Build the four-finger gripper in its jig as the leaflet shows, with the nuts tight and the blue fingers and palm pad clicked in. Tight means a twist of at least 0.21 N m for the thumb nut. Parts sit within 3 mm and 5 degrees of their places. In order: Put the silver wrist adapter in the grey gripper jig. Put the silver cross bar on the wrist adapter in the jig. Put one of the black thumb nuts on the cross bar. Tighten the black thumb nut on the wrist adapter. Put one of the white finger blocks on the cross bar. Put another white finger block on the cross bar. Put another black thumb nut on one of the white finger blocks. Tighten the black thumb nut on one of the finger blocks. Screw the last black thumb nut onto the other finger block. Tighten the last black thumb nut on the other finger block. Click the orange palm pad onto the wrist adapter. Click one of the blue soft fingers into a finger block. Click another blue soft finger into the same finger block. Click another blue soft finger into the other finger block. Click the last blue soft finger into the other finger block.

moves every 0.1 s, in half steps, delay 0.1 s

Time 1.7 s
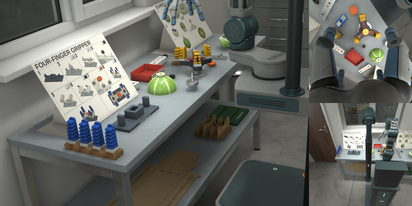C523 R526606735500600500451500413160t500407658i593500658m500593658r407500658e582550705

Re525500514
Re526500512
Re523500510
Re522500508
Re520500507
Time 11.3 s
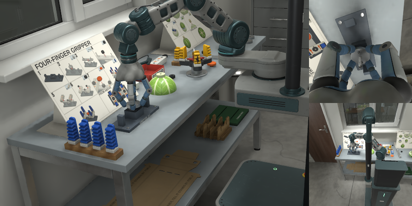C523 R470657624499600499499499400045t500468656i532500657m500532657r468500657e530571661

R500512500i457501474r544501473
Ri457501473m500457473r544501472
Ri457501473r544501472
Ri457501473r544501472
Ri457502473r544502472
Rt500520491i466501482m500466482r535501482
Rt500507498i488500496m500488496r513501496
R500504500t500499500i501500500m500501500r499500500
Rt500497500i503500500m500503500r497500500
Rt500495500i505500500m500505500r495500500
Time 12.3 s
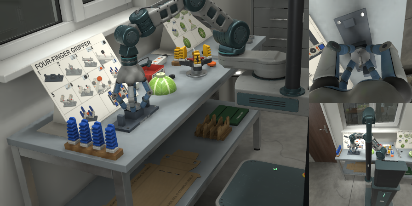C523 R470659624499600499499499400048t500467656i533500657m500533657r466500658e529572661

Rt500491501i509500500m500509500r492500500
Rt500490502i507500500m500511501
Rt500495501m500510501r496500500
R501496498m500503500
R500480500t500501500m500499500
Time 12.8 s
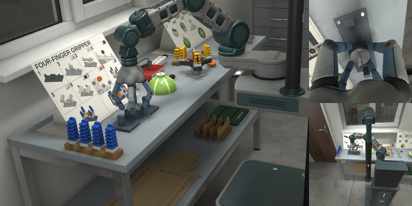C523 R470659624499600499499499400068t500456658i542500657m500544657r458500658e529572661

R502460501
R505438510500502500500
R511424521500504500500t500499500i502500500m500501500r498500500
R524420542500510500500
R537422564500514500500i501500500
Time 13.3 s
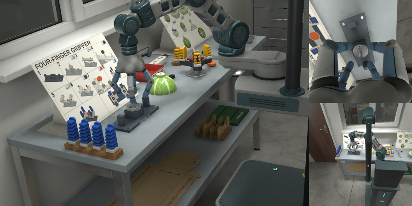C523 R471649625499600499498499400067t500457658i543500657m500543657r458500658e533567664

R548432582500518500500
R554446593501520498500
R557458598501522498500
R559466602501524498500
R561474604501524498500
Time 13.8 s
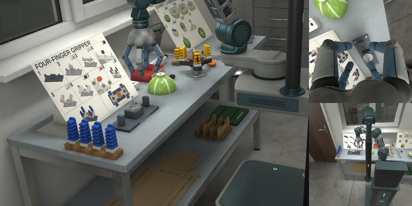C523 R484631648497600499481499402069t500456658i544500657m500544657r456500658e549556680

R559478605500524497500
R559482605500522497500
R559486605501522498500
R561490604501524498500
R561492604501524498500
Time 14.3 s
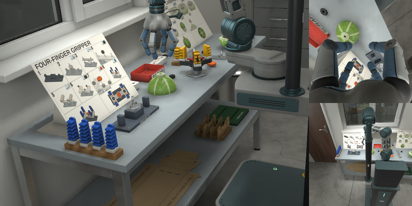C523 R499625675497600500461499408069t500456658i544500657m500544657r456500658e570551697

R561494607501524498500
R559498605501524498500e566500537
R559500605501524498500
R562502605501524498500
R561506604501524498500
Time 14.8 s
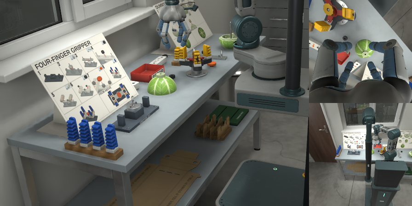C523 R516624704498600500441499419069t500456658i544500657m500544657r456500658e589550707

R559508605503524500500
R559510605503522500500
R559512602501522498500
R559516602500524500500
R559520602502524501500
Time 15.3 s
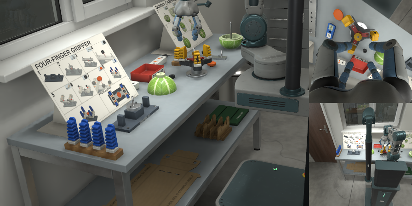C523 R532626732498600501425499434069t500456658i544500657m500544657r456500658e601550710

R559522602503524500500
R558526601503524500500
R558530601503522500500
R558536601503522500500
R554544596501522498500
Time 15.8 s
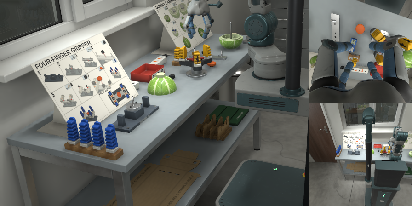C523 R546632757498600502414499450069t500456658i544500657m500544657r456500658e604550714

R550550592501520498500
R545556579503518500500
R537560564503516500500
R526558544503510500500
R513552527503506500500e496514531
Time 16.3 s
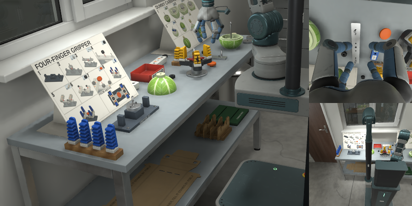C523 R560645780499600502406500466069t500456658i544500657m500544657r456500658e600553727

R505542512
R500530506
R497514500
R498504499
hold
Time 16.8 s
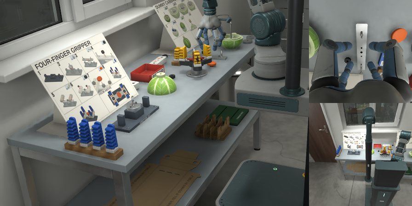C523 R562656786499600503405500470069t500456658i544500657m500544657r456500658e599555732

hold
hold
hold
R498516499
R498532499
R498546499
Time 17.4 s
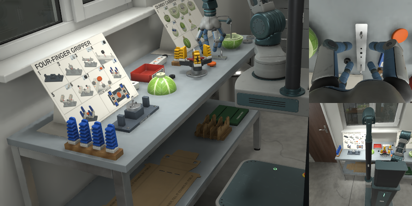C523 R562657786499600504405500470069t500456658i544500657m500544657r456500658e599556733

R500552500
R500544500
R500530500
R500514500
hold
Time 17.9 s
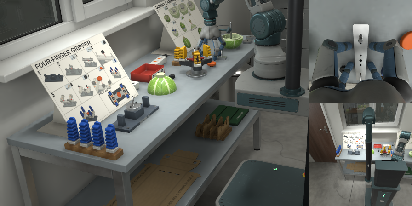C523 R562669786499600503405500470069t500456658i543500657m500544657r456500658e595559737

Rt500505500i496500501m500495500r506500500
hold
Rt500505500m500495500r506500500
Rt500505500i495500500m500495500r506500500
Rt500505500i495500500m500495500r506500500
Rt500505500m500495500r501500500
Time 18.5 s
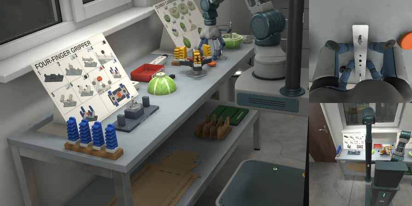C523 R562669785500600503405500470057t500462658i542500658m500538657r462500658e595559738

Rt500499500i495500500m500501500
Ri495500500m500501500
Ri495500500
Rt500506498i492500498m500492498r509500497
Rt500518493i475500490m500474490r527500489
Rt500528487i460500479m500459478r541500478
Rt500528486i456500475m500456474r542500475
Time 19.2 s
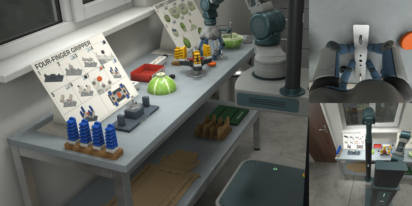C523 R562669786499600503405500470049t500467656i537500657m500535657r467500657e595559738

Rt500522489i463500479m500462478r537500478
Rt500523489i462500479m500461477r538500477
hold
hold
R500488500
R497466497
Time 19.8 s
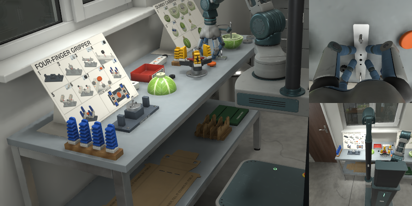C523 R562668786499600503405500470041t500471655i532500655m500531656r471500656e595558737

R491436492502498501500
R483418483500494500500
R468408467500488500500
R451408449500484500500
R438416435500480500500
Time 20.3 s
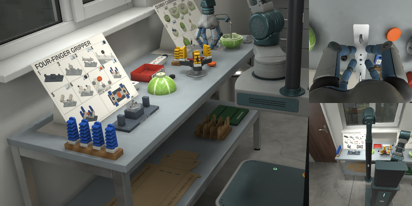C523 R558652782499600503406500466041t500471655i532500655m500531656r471500656e599554729

R430428425500476500500
R425442418498472499500
R425452413498472499500
R423462409499470502500
R423466406499470502500
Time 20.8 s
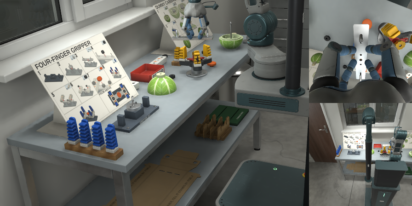C523 R540634762499600503416501446041t500471655i532500655m500531656r471500656e597551717

R426474403500470500500
R425480400498470499500
R428484400497470500500
R431486400499470502500e464502490
R432490398499470502500
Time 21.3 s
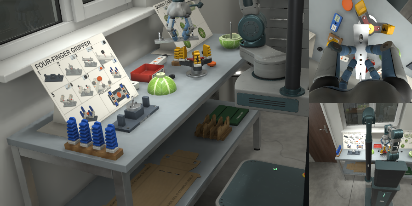C523 R521628736498600502434500425041t500471655i532500655m500531656r471500656e589550712

R435494395500470500500
R435498392500470500500
R438500392499470502500
R442502393499470502500
R443504392499470502500
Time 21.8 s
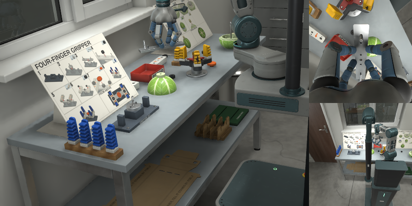C523 R505627710498600502455501411041t500471655i532500655m500531656r471500656e576551706

R446506389499470502500
R449508389499470502500
R450512387500470500500
R452514388500470500500
R454516388497470500500
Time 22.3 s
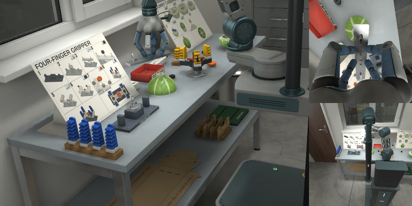C523 R489629678497600501484500401041t500471655i532500655m500531656r471500656e560554695

R457516388497470500500
R460520385499470502500
R461524386499472502500e446532440
R468526397499474502500
R473526410499476502500
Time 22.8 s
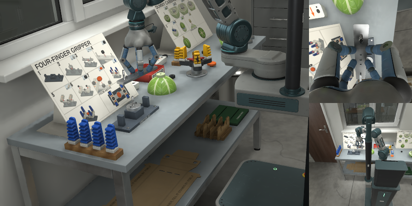C523 R477634647498600499511500401041t500471655i532500655m500531656r471500656e543560678

R478526425499482502500
R485526441499486502500
R491524465499492502500
R495518482499496502500
R498510496
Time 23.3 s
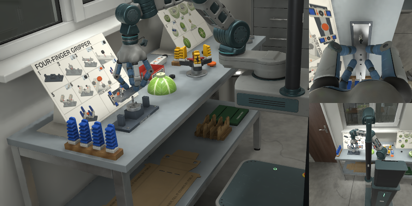C523 R472642629498600499527499404041t500471655i532500655m500531656r471500656e535566666

R500502500
hold
hold
R500502503
R500508503500500497500
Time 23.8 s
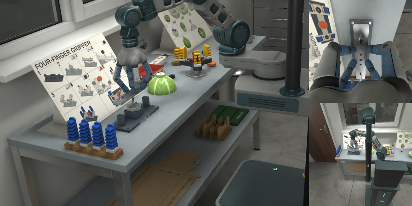C523 R472643628498600498527499404041t500471655i532500655m500531656r471500656e535567666

R502512501
R500514500
R500522500
R500530500
R500534500
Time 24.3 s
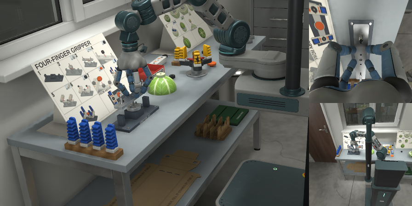C523 R472648628499600498527499404041t500471655i532500655m500531656r471500656e533568666

R502532501
R500524500
R500512500
hold
hold
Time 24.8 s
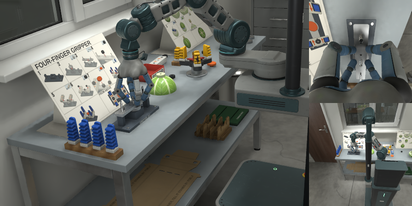C523 R472655628499600498527499404041t500471655i532500655m500531656r471500656e532570665

R500500500t500520490i466500481m500465480r534500480
Rt500507497i482500493m500482492r516500492
Rt500491502i503500501m500504500r494500501
Rt500485503i512500502m500512502r485500502
Rt500483503i514500502m500514502r483500502
Rt500491501i514500502r488500501
Rt500498500i505500500m500504500r496500500
R500496500t500501500i500500501
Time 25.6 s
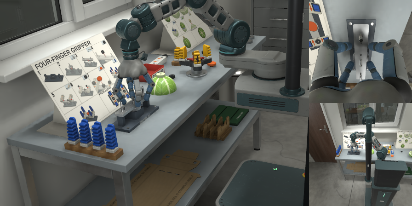C523 R472655628499600498527499404069t500455658i544500657m500543658r456500657e532570665

R500480500i498500500r501500500
R502460501500502500500t500506500i494500500m500494500r505500500
R505444510500506500500t500512500i487500500m500488500r511500500
R510436525500514500500t500512500i487500500m500488500r511500500
R522440554500532500500t500511500i488500500m500489500r511500500
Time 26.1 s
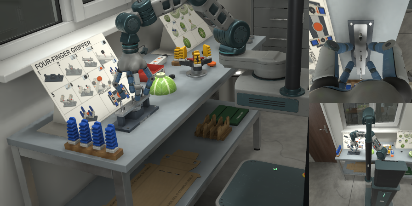C523 R472647629499600498526499403058t500462658i540500658m500539657r460500657e534567666

R532452581503548500500t500506500i494500500m500495500r504500500
R541468599503558500500i496500500m500496500r504500500
R544482608503562500500t500502499i496500498m500497499r503500499
R546494615503566497500t500505498i492500497m500492498r508500498
R546500615503566497500t500499500i499500500m500499500r502500500
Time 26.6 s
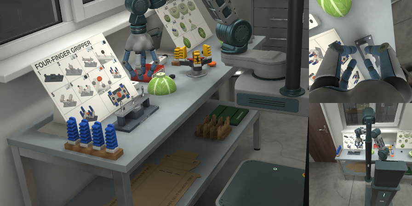C523 R481636650498600500482500402036t500473657i528500657m500528657r470500657e547558680

R544508613503566497500t500498501i502500501r500500501
R546510612503566497500
R544514613503566497500e543494551
R544518613503564497500e540496548
R544524613503564497500e536496544
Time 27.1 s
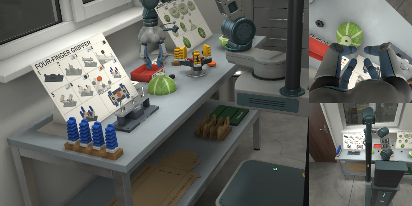C523 R493638681500600503428502431035t500472658i527500657m500527657r472500657e560554695

R543526609503564497500
R544530608503564497500
R541534605503560497500
R537536594500554497500
R532538579500546497500
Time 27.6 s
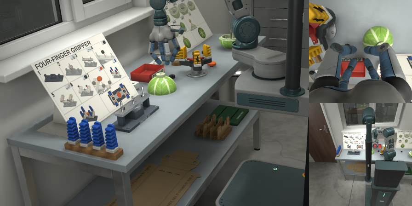C523 R504646710505600503402505482036t500472658i527500657m500527657r472500657e568553706

R523540555501532498500
R514542533501518498500
R505536515500508500500
R500526506
R500514500
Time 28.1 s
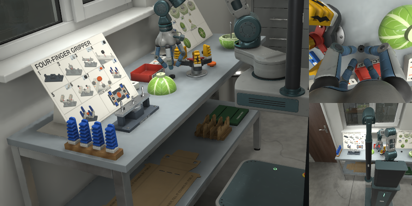C523 R510656723507600501401507509036t500472658i527500657m500527657r472500657e567555711

hold
hold
hold
R500514500
R500530500
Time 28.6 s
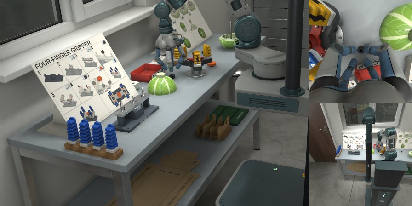C523 R510658724507600501401507509036t500472658i527500657m500527657r472500657e566555712

R500540500
R500540500
R501532498
R500520500
R500510500
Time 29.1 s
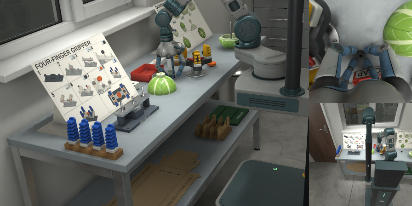C523 R510668723507600501401507509036t500472658i527500657m500527657r472500657e561558712

hold
hold
Rt500505500i496500500m500496500r505500500
hold
Rt500506500i495500500m500496500r505500500
Rt500506500i495500500m500496500r505500500
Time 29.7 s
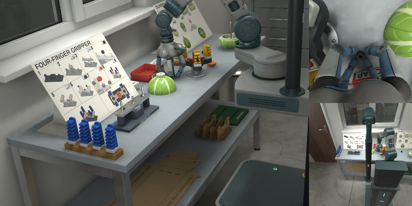C523 R510669723507600501401506509029t500476658i525500657m500524657r476500657e561558712

Rt500506500i495500500m500496500r505500500
Rt500502499i499500500m500499500r501500500
Rt500512493i484500491m500483491r517500491
Rt500522486i468500479m500468479r532500479
Rt500529481i459500469m500458469r542500468
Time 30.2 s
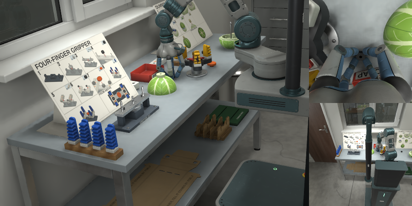C523 R510669723507600501401506509023t500480657i521500657m500522657r479500658e561558712

Ri460500470r540500469
Rt500527483r540500470
Ri461500471
hold
R500496500
R500480497
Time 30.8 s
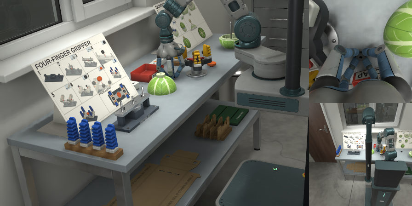C523 R510669723507600501401507509020t500482656i519500656m500521657r481500657e561558713

R497460495500496500500
R493438483500484500500
R487424470500470500500
R479418445501448498500
R470420425501428498500
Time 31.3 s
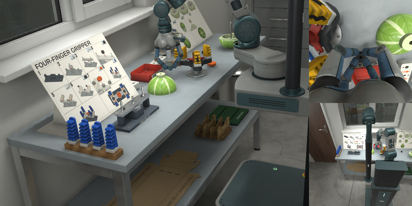C523 R508654719506600503400506493020t500482656i519500656m500521657r481500657e566555710

R464434410500416500500
R462448403500410500500
R461460402500406500500
R461468402498406499500
R462476403498406499500
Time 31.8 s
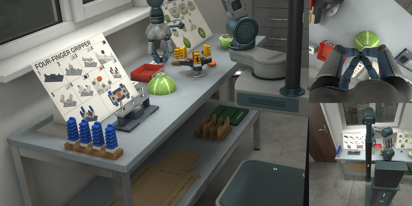C523 R498639694502600506436506423020t500482656i519500656m500521657r481500657e566553701

R460482403500406500500
R460486403500408500500
R461490405500408500500
R463494406500408500500
R461496405499406502500e459520459
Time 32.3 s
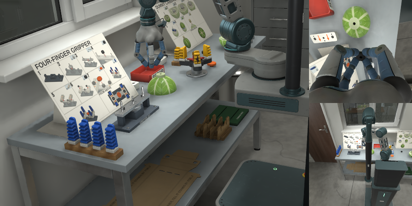C523 R488635669498600505518506402020t500482656i519500656m500521657r481500657e557554690

R461500405497406500500
R463504406498408499500
R461508405500408500500
R461512405500408500500
R465516413499416502500
